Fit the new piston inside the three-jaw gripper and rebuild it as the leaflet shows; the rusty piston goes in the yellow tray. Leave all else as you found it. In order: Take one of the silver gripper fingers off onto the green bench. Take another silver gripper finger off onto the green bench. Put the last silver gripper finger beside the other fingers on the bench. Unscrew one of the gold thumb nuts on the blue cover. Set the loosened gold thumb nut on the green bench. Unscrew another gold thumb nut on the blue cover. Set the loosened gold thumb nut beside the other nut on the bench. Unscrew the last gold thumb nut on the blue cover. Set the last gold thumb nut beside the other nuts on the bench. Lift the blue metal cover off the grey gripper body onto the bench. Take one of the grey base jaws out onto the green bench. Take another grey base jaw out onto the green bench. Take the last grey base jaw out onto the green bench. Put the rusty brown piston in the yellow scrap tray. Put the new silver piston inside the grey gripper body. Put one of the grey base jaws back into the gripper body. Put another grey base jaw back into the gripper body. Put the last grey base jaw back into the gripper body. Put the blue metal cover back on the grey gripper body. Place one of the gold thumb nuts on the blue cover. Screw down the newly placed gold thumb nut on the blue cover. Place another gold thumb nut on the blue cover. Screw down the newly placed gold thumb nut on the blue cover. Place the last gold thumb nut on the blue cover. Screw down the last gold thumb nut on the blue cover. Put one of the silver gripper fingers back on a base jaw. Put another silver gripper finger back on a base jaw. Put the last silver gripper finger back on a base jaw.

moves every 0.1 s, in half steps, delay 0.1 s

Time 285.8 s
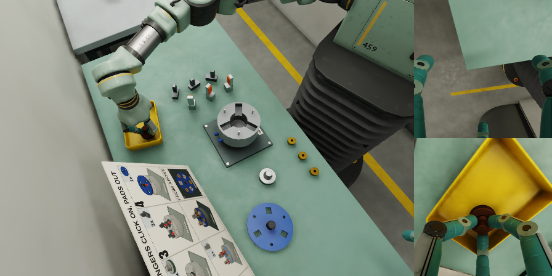C565 R444663336500600500589500545022t500481647i516509646m483509646e492596388 L598619242500600500427500568142t500582647i571459647m429459647e668570252

Rt500498500m499501500
R503496503m499501500
Ri501501501
hold
R503494503i501501500
R504482501
R504468501t500498500i502501500m498501501
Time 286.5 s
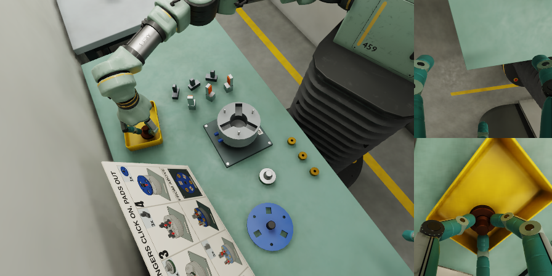C565 R444663337500600500589500545026t500479647i518511647m482510646e492596389 L598619242500600500427500568142t500582647i571459647m429459647e668570252

R511444498498496499500
R524426494498492499500
R551418483500488500500
R581420471500484500500
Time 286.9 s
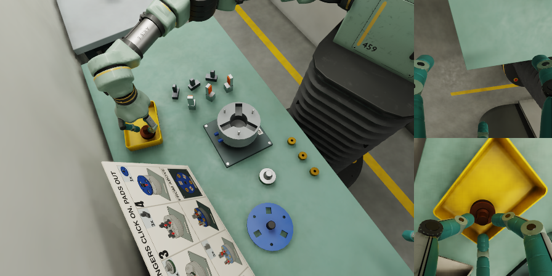C565 R445657336500600500589500546030t500477647i520511647m481511647e492592389 L598619242500600500427500568142t500582647i571459647m429459647e668570252

R607432459500480500500
R622446454500478500500
R628458450500476500500
R630466449500476500500
